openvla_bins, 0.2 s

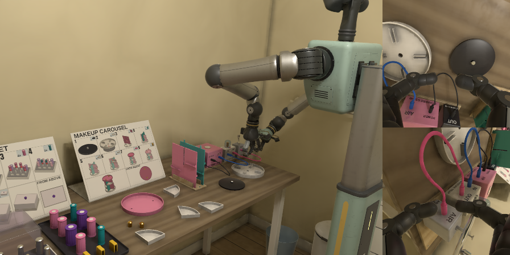R 362 118 2005, -71 64 -29, -33 -67 -67, 22, tips 0 -21 128, 23 102 130, 0 19 130, -23 102 130. L 281 137 1695, -8 96 28, -50 20 -84, 22, tips 0 21 129, 23 -103 129, 0 -19 130, -23 -102 129. Base. Camera 1492, 6 -96 -27

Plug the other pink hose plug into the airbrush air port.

153 116 113 142 132 108 46 128 128 128 128 128 128 128 128 128 128 128 128 128 128 128 128 128 128 46 128 128 128 128 128 128 128 128 128 128 128 128 128 128 128
